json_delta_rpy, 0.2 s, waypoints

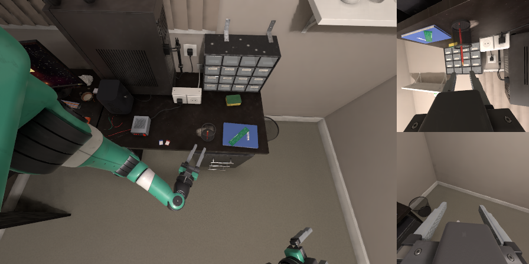R 535 -200 281, 84 0 -54, 0 -100 0, 80. L 268 232 193, 59 77 -23, -79 61 0, 32. Base. Head 75 68. Camera 215 55 857, 10 36 -93, 97 -26 0

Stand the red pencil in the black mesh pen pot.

{"done": true}
